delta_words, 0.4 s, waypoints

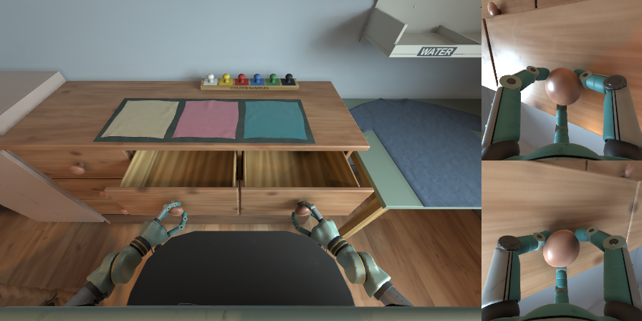R 228 660 302, -45 26 86, -81 -53 -26, 38, tips 0 -24 144, 26 15 145, -23 13 145. L -238 657 302, 44 26 86, -81 53 26, 38, tips 0 27 146, 26 -14 146, -21 -12 145. Base. Head 0 50. Camera 1389, 0 77 63, 100 0 0

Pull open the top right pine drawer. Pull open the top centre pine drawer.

R right 1 up 1 near 43 tipaway 0 close 15t500513495i475488489m524494488 L left 1 up 1 near 43 tipaway 0 close 15t500482493i476518486m521510489 B500500500
